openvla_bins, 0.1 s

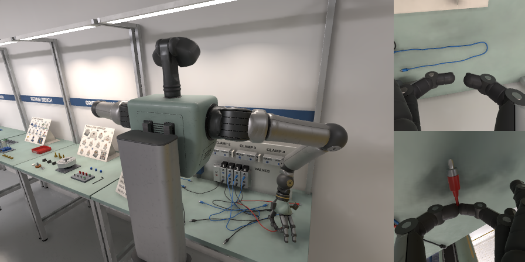R 376 465 996, -16 99 -1, 38 5 -92, 0, tips 0 -10 129, 23 78 145, 0 5 132, -23 78 145. L -312 156 1500, 10 93 35, -66 -20 72, 11, tips 0 15 129, 23 -101 130, 0 -14 131, -23 -101 130. Base. Camera 793, -5 -95 -31

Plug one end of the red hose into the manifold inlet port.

133 133 131 127 125 127 0 128 129 127 128 128 128 128 126 127 128 128 128 128 128 128 128 128 128 23 128 128 128 128 128 128 128 128 128 128 128 128 128 128 128
